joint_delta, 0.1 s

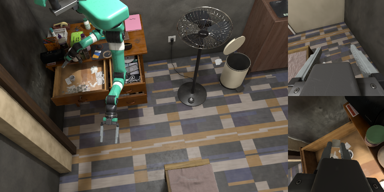R joints 1 -27 116 -27 -53 75, 271 -292 832, 58 -37 -72, -79 -47 -40, 23. L joints 42 9 102 -1 -50 1, 386 554 972, 64 60 -48, 68 -73 0, 80. Torso joints 413. Base. Camera 489 1157 2308, -29 -44 -85, -76 64 -7

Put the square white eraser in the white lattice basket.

R628516565535500359490 L500500500499500500500 B500500500
